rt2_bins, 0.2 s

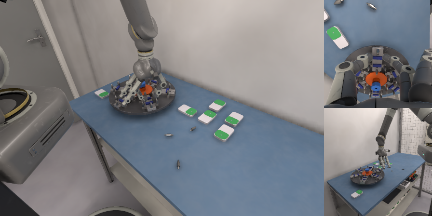R 480 -195 130, 0 0 -100, -49 87 0, 28, tips 0 -27 175, 30 122 159, 0 24 178, -30 123 159. Base. Camera -147 -376 556, 78 16 -61, 17 -98 -5

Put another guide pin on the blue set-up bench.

0 128 128 128 128 127 128 208 128 128 128 128 128 128 128 128 128 128 128 128 128 128 128
